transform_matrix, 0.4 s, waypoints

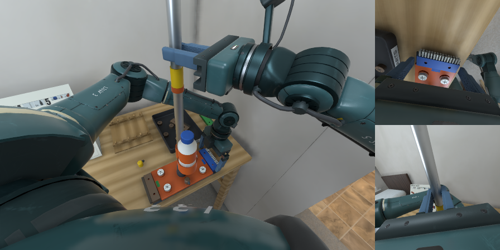R 331 211 458, 4 100 -3, 100 -4 0, 21. L 436 148 34, -18 10 -98, -51 -86 0, 110. Base. Head 32 46. Camera 98 42 566, 59 37 -72, 52 -85 0
right matrix: 0.001 0.999 0.038 0.331 0.031 -0.038 0.999 0.211 1.000 0.000 -0.031 0.458; gripper: 0.021
left matrix: 0.844 -0.506 -0.178 0.436 -0.496 -0.862 0.103 0.148 -0.206 0.001 -0.979 0.034; gripper: 0.110
base: 0.000 0.000 0.000
head: 0.551 0.798

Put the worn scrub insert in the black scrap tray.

right matrix: 0.002 0.999 0.042 0.331 0.036 -0.042 0.998 0.212 0.999 0.000 -0.036 0.456; gripper: 0.000
left matrix: 0.736 -0.578 -0.353 0.422 -0.612 -0.791 0.021 0.226 -0.291 0.200 -0.935 0.096
